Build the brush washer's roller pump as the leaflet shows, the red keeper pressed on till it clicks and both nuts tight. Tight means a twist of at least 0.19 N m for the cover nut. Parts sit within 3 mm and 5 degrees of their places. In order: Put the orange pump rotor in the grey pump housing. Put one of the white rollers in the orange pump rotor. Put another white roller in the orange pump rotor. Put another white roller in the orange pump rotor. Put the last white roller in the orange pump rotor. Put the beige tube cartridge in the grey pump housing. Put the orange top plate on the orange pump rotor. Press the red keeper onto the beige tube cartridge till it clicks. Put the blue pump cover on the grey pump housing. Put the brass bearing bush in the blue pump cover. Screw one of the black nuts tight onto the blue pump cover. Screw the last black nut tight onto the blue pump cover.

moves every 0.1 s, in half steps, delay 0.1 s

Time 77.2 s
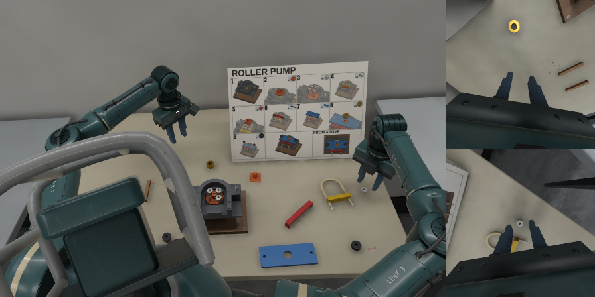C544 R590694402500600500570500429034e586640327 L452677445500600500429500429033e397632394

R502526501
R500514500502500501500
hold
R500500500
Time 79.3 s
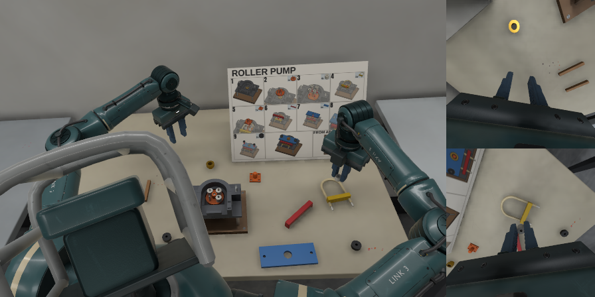C544 R563679399500600501570500429015e586635327 L452677445500600500429500429033e397632394

R380470482498500499500e475476533
R379470482
R378472484
R378470484
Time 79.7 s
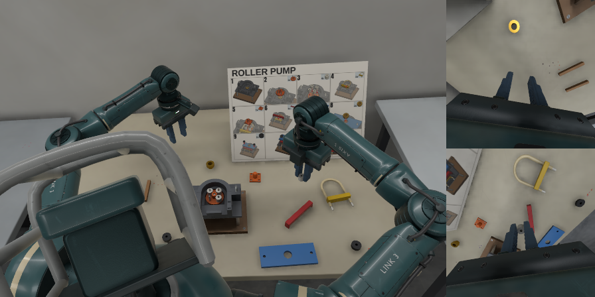C544 R534671395501600500570499428015e578629336 L452677445500600500429500429033e397632394

R380470484
R378472484
R376478483
R374486482499502502500
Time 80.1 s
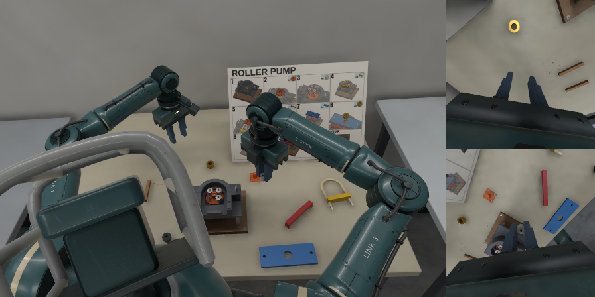C544 R511666392501600500570499428015e570626344 L452677445500600500429500429033e397632394

R376494483e420478547
R382510485
R396526486
R434536492
